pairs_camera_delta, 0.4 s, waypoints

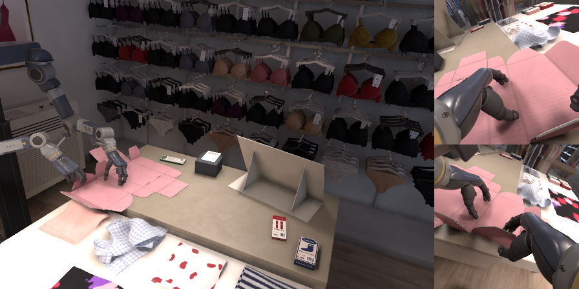R -636 159 1406, 9 76 64, 86 27 -44, 36, tips 15 22 124, 24 74 126, 7 73 125, -10 40 66, -22 39 59. L -498 172 1471, -19 98 5, -90 -20 38, 77, tips 15 -1 125, 24 -93 126, 6 -93 125, -10 -40 66, -22 -39 60. Base. Camera 820, 7 -91 -41

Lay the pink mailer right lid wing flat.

R: position x=+1 y=+0 z=-1 rotation rx=+0.0 ry=+0.1 rz=+0.0 grip=-6 thumb thumb_x=+0 thumb_y=+2 thumb_z=+0 index index_x=+0 index_y=-6 index_z=-1 middle middle_x=+0 middle_y=-4 middle_z=+0 ring ring_x=+0 ring_y=+0 ring_z=+0 little little_x=+1 little_y=+0 little_z=-1 | L: position x=-1 y=+6 z=+3 rotation rx=-0.1 ry=+1.0 rz=+0.1 grip=-15 thumb thumb_x=-3 thumb_y=-5 thumb_z=+0 index index_x=+0 index_y=+0 index_z=+0 middle middle_x=+0 middle_y=-1 middle_z=+0 ring ring_x=+0 ring_y=+0 ring_z=+0 little little_x=+0 little_y=+0 little_z=+0 | base forward=+0 left=+0 turn_left=+0.0
